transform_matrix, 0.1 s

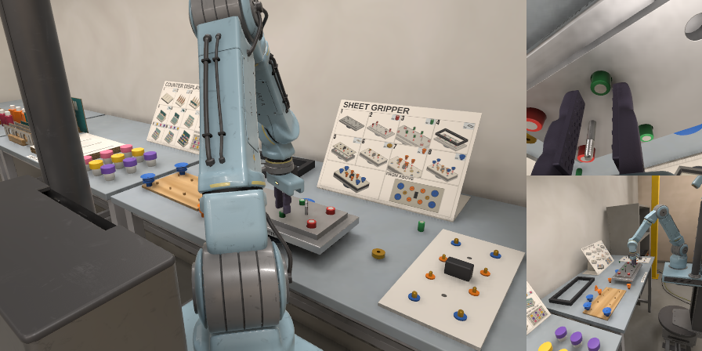R 435 236 948, 1 0 -100, 34 94 0, 25. Base. Camera -245 -325 1370, 69 62 -37, 66 -75 -4
matrix: -0.942 0.336 0.008 0.435 0.336 0.942 0.002 0.236 -0.007 0.004 -1.000 0.948; gripper: 0.025
base: 0.000 0.000 0.000

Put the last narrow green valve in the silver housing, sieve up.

matrix: -0.942 0.336 0.009 0.448 0.336 0.942 0.001 0.221 -0.008 0.004 -1.000 0.982
